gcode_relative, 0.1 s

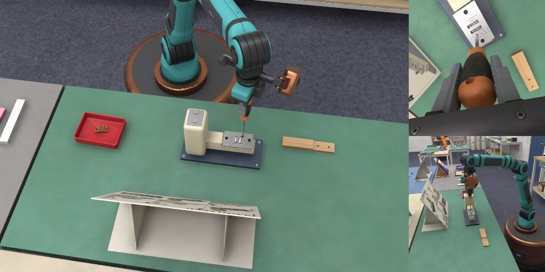R 725 338 255, 0 -1 -100, -95 32 -1, 33. Camera 1518 351 1295, -54 -9 -83, -14 99 -2

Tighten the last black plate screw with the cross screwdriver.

G91 G1 X-0.1 Y3.0 Z-0.5 A-0.1 B0.0 C11.3 S1.4
